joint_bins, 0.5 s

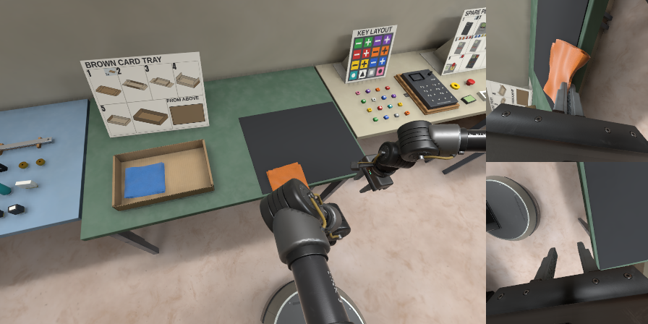R joints 91 11 -118 83 -63 5 71, 552 -121 861, 0 0 -100, 100 3 0, 40. L joints 75 1 -136 90 -54 -76 102, 582 112 795, 87 6 -48, -48 -3 -88, 3. Torso joints 771. Base. Camera 307 389 1606, 47 -12 -88, -17 -98 4

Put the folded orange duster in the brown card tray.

126 127 127 126 129 127 127 92 137 140 142 138 139 150 102 6 132 128 128 128
